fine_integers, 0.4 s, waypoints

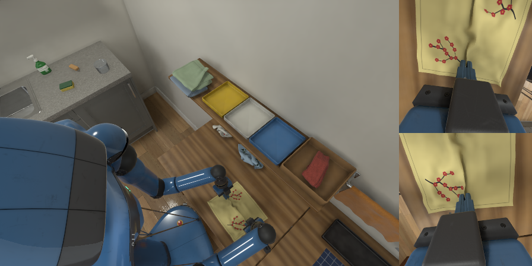R 457 -118 17, -5 31 -95, 98 18 0, 2. L 426 62 17, 6 -30 -95, -98 -18 0, 3. Base. Camera 260 -185 1138, 15 52 -84, 91 -41 -9
45748,-11752,1721,-18455,-22170,-2991,236,42573,6152,1700,22440,-18704,3530,318,0,0,0

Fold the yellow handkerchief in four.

45884,-11684,3737,-18482,-22622,-3659,256,42769,6178,3820,22826,-18969,4323,556,-14,-11,-10
